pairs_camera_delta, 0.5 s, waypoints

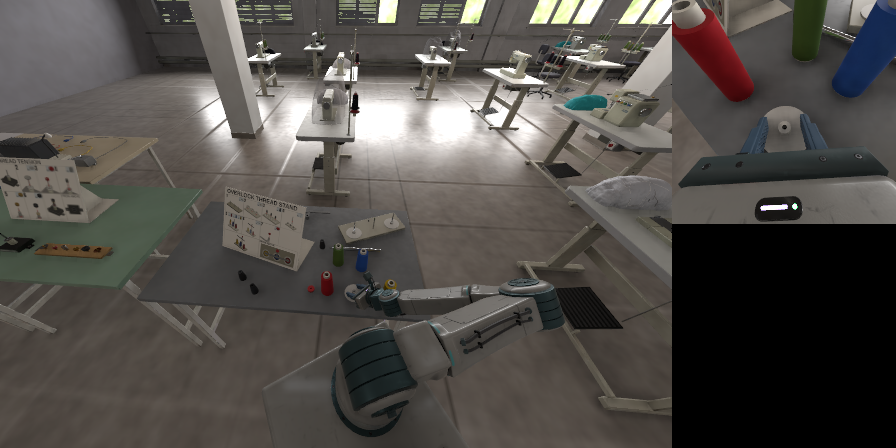R 75 276 930, -48 8 87, 76 -45 46, 46. Base. Head -27 44. Camera 868, 0 -72 -70

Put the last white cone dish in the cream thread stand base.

position x=+0 y=+0 z=+0 rotation rx=-0.3 ry=+0.6 rz=+0.4 grip=-46 | base forward=+0 left=+0 turn_left=+0.0 | head pan=+0.1 tilt=+0.0
